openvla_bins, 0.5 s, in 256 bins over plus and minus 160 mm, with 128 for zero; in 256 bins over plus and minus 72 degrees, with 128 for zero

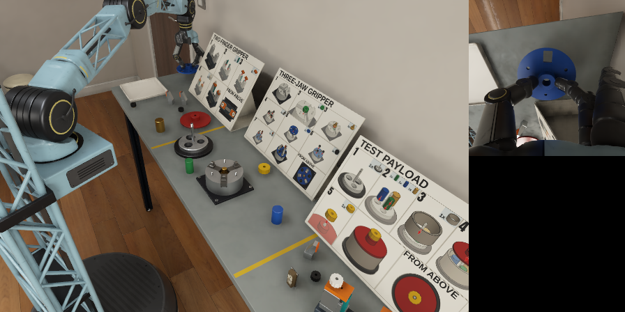R -234 -472 1762, -1 79 61, 94 -20 28, 29, tips 0 -28 175, 30 108 171, 0 24 177, -30 95 177. Camera 784, 0 -79 -61

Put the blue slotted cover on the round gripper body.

88 104 59 128 141 138 24 128 128 128 128 128 128 128 128 128 128 128 128
